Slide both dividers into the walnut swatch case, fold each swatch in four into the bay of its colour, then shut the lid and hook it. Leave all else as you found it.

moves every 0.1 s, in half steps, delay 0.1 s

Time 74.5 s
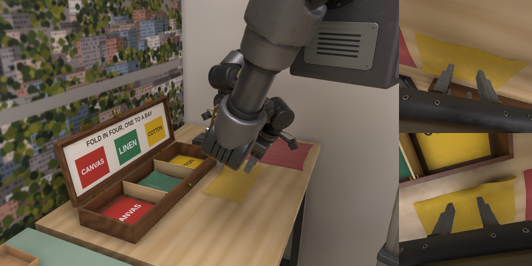C520 R519623510494598516546488588044e557515531 L540623499471592527453511412044e516569422

R502514501493500498500 L501514502494498500500
R505540503480500495500 L500536506482496497500
R505554503475498493500 L500548506478496496500
R503552503479498494500e522546498 L501548504482498497500
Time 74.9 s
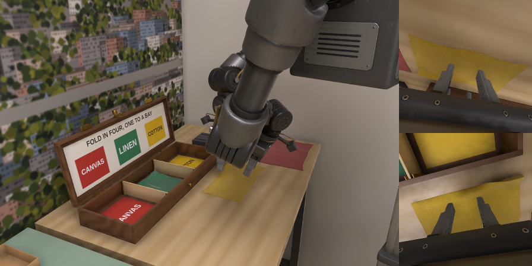C520 R520630510497600506545496589044e560519531 L539629500472594518455503411044e520569426

R500544500489498497500e518544491 L501542502491498496500
R501536498496500499500 L499536498
R499524498 L499524498
R500512500 L499512498
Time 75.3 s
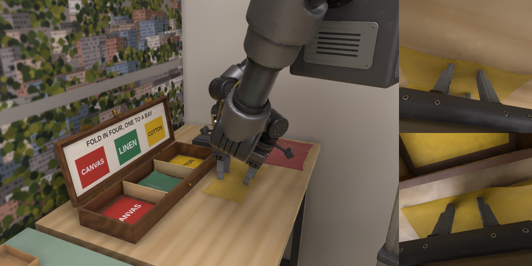C520 R520637510499600500544500590044e562526529 L540636500473595514456500410044e521567429

R500508500500500500490 L499508498500500500490
R499506502500500500490 L502506499498500501490
R498506501500500500490 L501506498498500499490
R498506501500500500490 L501508498499502498490
